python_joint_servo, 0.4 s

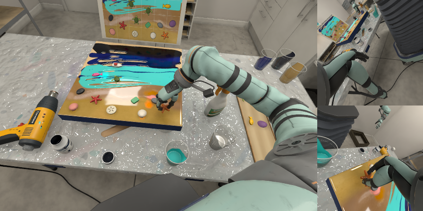R joints 24 56 -17 123 114 -94 -7, 371 -198 157, 0 0 -100, 13 99 0, 8, tips 13 26 105, 13 55 105, 5 37 57. L joints -21 68 22 91 140 -99 -53, 271 518 101, -7 -3 -100, -41 91 0, 81, tips 13 16 100, 18 -95 101, 3 -95 102. Torso joints 255. Base. Head -25 50. Camera 118 -31 609, 49 -27 -83, -42 -91 5
right.servo_j([0.427, 0.976, -0.296, 2.145, 1.983, -1.645, -0.126])
right.gripper.move(0.008)
right.move_thumb(0.013, 0.026, 0.105)
right.move_index(0.013, 0.055, 0.105)
right.move_middle(0.005, 0.037, 0.057)
left.servo_j([-0.371, 1.184, 0.377, 1.580, 2.435, -1.724, -0.917])
left.gripper.move(0.081)
left.move_thumb(0.013, 0.016, 0.100)
left.move_index(0.018, -0.095, 0.101)
left.move_middle(0.003, -0.095, 0.102)
torso.move(0.255)
base.move(0.000, 0.000, 0.000)
head.move(-0.435, 0.874)

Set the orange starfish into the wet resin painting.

right.servo_j([0.423, 0.926, -0.343, 2.115, 1.943, -1.645, -0.182])
right.gripper.move(0.000)
right.move_thumb(0.013, 0.030, 0.104)
right.move_index(0.013, 0.051, 0.104)
right.move_middle(0.005, 0.036, 0.058)
left.move_thumb(0.013, 0.017, 0.100)
head.move(-0.432, 0.873)
